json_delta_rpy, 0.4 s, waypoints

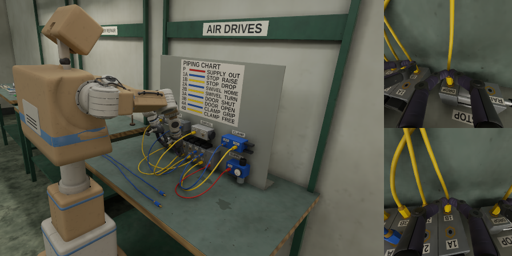R 556 -82 50, 33 13 -94, 2 99 14, 0, tips 0 -8 146, 0 8 147. L 552 33 71, 32 -26 -91, 4 96 -26, 0, tips 0 9 147, 0 -5 147. Base. Camera -341 -999 631, 70 64 -31, 69 -72 6

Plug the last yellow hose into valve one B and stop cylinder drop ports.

{"right": {"position": {"x": 12.3, "y": -1.3, "z": 2.1}, "rotation": {"roll": 0.0, "pitch": -0.9, "yaw": -0.3}, "thumb": {"thumb_x": 0.0, "thumb_y": 27.8, "thumb_z": -16.9}, "index": {"index_x": 0.0, "index_y": -39.6, "index_z": -27.8}}, "left": {"position": {"x": 14.7, "y": 2.0, "z": 2.3}, "rotation": {"roll": -0.1, "pitch": -1.0, "yaw": 0.5}, "thumb": {"thumb_x": 0.0, "thumb_y": -29.6, "thumb_z": -17.9}, "index": {"index_x": 0.0, "index_y": 37.9, "index_z": -27.9}}, "base": {"forward": -0.1, "left": 0.0, "turn_left": 0.0}}
